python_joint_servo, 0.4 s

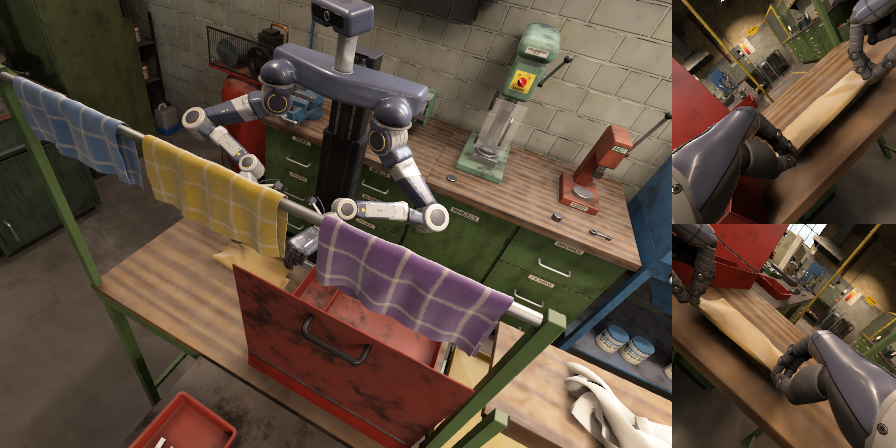R joints 54 63 -113 117 -1 -55 77, 478 -79 39, 35 15 -93, 89 25 37, 0, tips 17 45 121, 23 57 125, 6 54 124, -10 43 56, -22 42 51. L joints 69 50 -108 117 10 -46 48, 484 109 40, 34 -16 -93, -87 30 -38, 0, tips 15 -37 126, 24 -48 125, 8 -48 126, -10 -43 56, -22 -42 51. Torso joints 558. Base. Camera 1132 448 873, -71 -24 -66, -44 89 15
right.servo_j([0.948, 1.091, -1.977, 2.048, -0.020, -0.964, 1.346])
right.gripper.move(0.000)
right.move_thumb(0.017, 0.045, 0.121)
right.move_index(0.023, 0.057, 0.125)
right.move_middle(0.006, 0.054, 0.124)
right.move_ring(-0.010, 0.043, 0.056)
right.move_little(-0.022, 0.042, 0.051)
left.servo_j([1.205, 0.879, -1.877, 2.037, 0.167, -0.800, 0.836])
left.gripper.move(0.000)
left.move_thumb(0.015, -0.037, 0.126)
left.move_index(0.024, -0.048, 0.125)
left.move_middle(0.008, -0.048, 0.126)
left.move_ring(-0.010, -0.043, 0.056)
left.move_little(-0.022, -0.042, 0.051)
torso.move(0.558)
base.move(0.000, 0.000, 0.000)

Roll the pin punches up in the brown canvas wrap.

right.servo_j([0.984, 1.054, -2.017, 2.051, -0.105, -0.957, 1.364])
right.move_thumb(0.017, 0.057, 0.116)
right.move_index(0.021, 0.047, 0.121)
right.move_middle(0.006, 0.047, 0.120)
right.move_ring(-0.010, 0.042, 0.056)
right.move_little(-0.021, 0.042, 0.051)
left.servo_j([1.272, 0.838, -1.934, 2.043, 0.087, -0.762, 0.840])
left.move_thumb(0.018, -0.064, 0.114)
left.move_index(0.020, -0.038, 0.121)
left.move_middle(0.004, -0.037, 0.119)
left.move_little(-0.021, -0.041, 0.051)
